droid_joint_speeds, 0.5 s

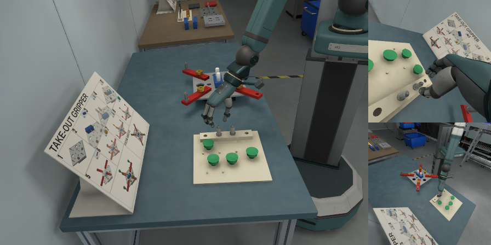R joints 38 46 105 -12 0, 543 -359 87, 6 -4 -100, 78 -62 7, 40, tips 15 19 124, 24 74 125, 6 74 125. Torso joints 708. Base. Camera 1235 -88 642, -69 -41 -59, -44 89 -11

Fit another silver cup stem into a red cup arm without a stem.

[0.00, 0.16, -0.03, -0.13, -0.01, 0.74, 0.000, 0.015, 0.000, 0.000, -0.017, 0.000, 0.000, -0.020, 0.000, 0.000, 0.000, 0.000, 0.000]
